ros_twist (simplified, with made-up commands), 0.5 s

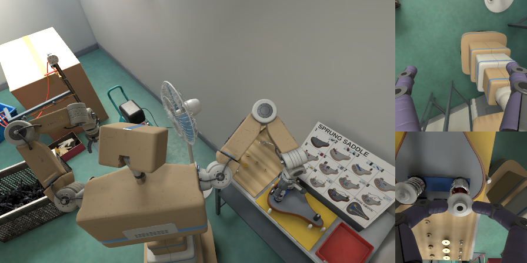R 22 -579 141, 0 0 -100, -55 84 0, 30, tips 0 -25 130, 0 22 131. L 331 238 264, 0 0 -100, 0 -100 0, 126, tips 0 75 146, 0 -74 147. Base. Camera -414 -197 1203, 63 -3 -77, -13 -99 -7

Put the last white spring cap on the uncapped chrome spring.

right_twist: {linear: {x: -0.001, y: 0.001, z: -0.022}, angular: {x: 0.00, y: 0.00, z: 0.00}}
right_gripper: {position: 0.015}
right_thumb: {thumb_x: 0.000, thumb_y: 0.000, thumb_z: 0.000}
right_index: {index_x: 0.000, index_y: 0.000, index_z: 0.000}
left_twist: {linear: {x: 0.000, y: 0.000, z: 0.000}, angular: {x: 0.00, y: 0.00, z: 0.00}}
left_gripper: {position: 0.126}
left_thumb: {thumb_x: 0.000, thumb_y: 0.000, thumb_z: 0.000}
left_index: {index_x: 0.000, index_y: 0.000, index_z: 0.000}
cmd_vel: {linear: {x: 0.000, y: 0.000}, angular: {z: 0.000}}
